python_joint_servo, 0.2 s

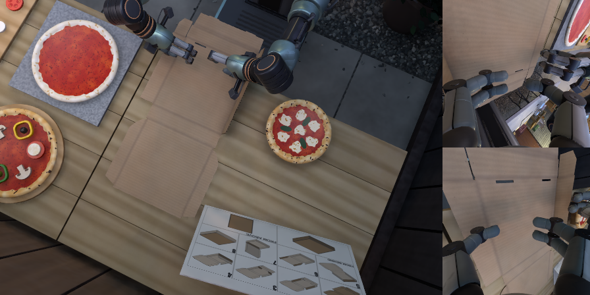R joints 22 -4 82 32 -105 -80, 514 -82 52, -8 56 -83, 4 83 55, 50, tips 0 -34 131, 12 33 132, -12 33 131. L joints 22 -9 84 35 -109 109, 496 28 85, -14 -65 -75, 13 -76 63, 25, tips 0 23 128, 12 -20 129, -12 -20 129. Torso joints 739. Base. Camera 853 206 1086, -14 -7 -99, -44 90 0
right.servo_j([0.380, -0.065, 1.427, 0.553, -1.840, -1.390])
right.gripper.move(0.050)
right.move_thumb(0.000, -0.034, 0.131)
right.move_index(0.012, 0.033, 0.132)
right.move_middle(-0.012, 0.033, 0.131)
left.servo_j([0.376, -0.152, 1.471, 0.611, -1.902, 1.903])
left.gripper.move(0.025)
left.move_thumb(0.000, 0.023, 0.128)
left.move_index(0.012, -0.020, 0.129)
left.move_middle(-0.012, -0.020, 0.129)
torso.move(0.739)
base.move(0.000, 0.000, 0.000)

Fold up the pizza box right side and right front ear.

right.servo_j([0.300, -0.013, 1.550, 0.567, -1.857, -1.411])
right.move_middle(-0.012, 0.033, 0.132)
left.servo_j([0.459, -0.182, 1.301, 0.600, -1.828, 1.897])
left.gripper.move(0.029)
left.move_thumb(0.000, 0.024, 0.130)
left.move_index(0.012, -0.023, 0.131)
left.move_middle(-0.012, -0.023, 0.131)
base.move(0.000, 0.000, 0.001)
